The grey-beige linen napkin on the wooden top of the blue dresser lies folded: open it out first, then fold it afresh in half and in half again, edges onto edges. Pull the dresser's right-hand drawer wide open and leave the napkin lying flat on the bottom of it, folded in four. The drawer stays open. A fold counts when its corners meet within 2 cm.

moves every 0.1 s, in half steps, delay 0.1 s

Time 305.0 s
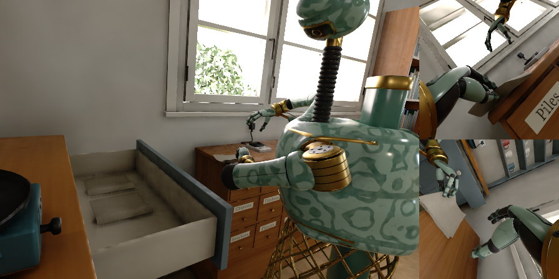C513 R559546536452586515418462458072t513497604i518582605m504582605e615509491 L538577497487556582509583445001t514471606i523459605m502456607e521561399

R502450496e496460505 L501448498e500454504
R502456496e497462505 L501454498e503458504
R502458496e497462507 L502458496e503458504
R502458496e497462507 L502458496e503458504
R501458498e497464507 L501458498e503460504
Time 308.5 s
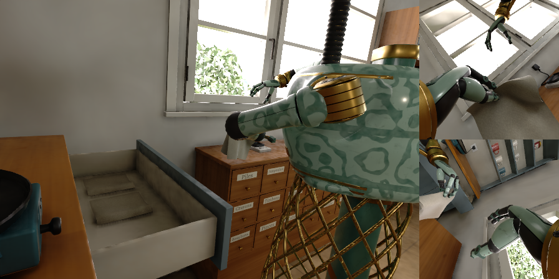C513 R559513536452586515418462458072t513497604i518582605m504582605e616475491 L538544497487556582509583445001t514471606i523459605m501457607e521527399

hold
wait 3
L494478462487504499500
L486458425473508496500
L480456411469508496500
L475460411469510496500
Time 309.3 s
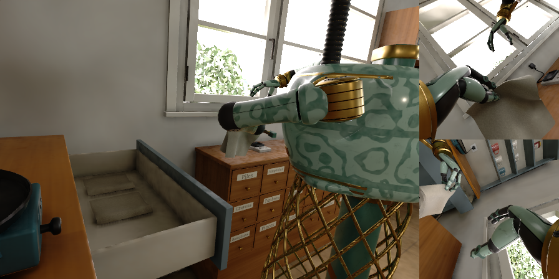C513 R559514536452586515418462458072t513497604i518582605m504582605e616475491 L537539489490564576508577436001t514471606i523459605m501457607e514518394

L473462417468514498500
L470466422469516501500
L467470425471518502500
L463470423471518502500
L461470422469518501500
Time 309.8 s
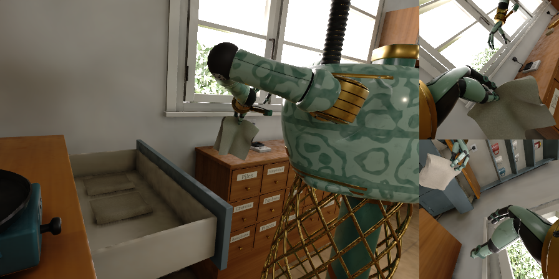C513 R559513536452586515418462458072t513497604i518582605m504582605e616475491 L529530466499583555498555417001t514471606i523459605m501457606e508488374

L459472423469518501500
L456474424471518502500
L453478425470518503500
L455482426471518506500
L457484427472518509500e534466503
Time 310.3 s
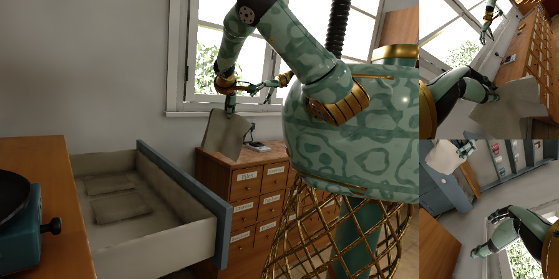C513 R559513536452586515418462458072t513497604i518582605m504582605e615475491 L517524445505595530481530406001t514471606i523459605m501457606e520466363

L458486430471518511500e525474507
L458488430470520512500e514486509
L456490429470520512500e507494508
L455490430473518511500e504498511
L455490430473518511500
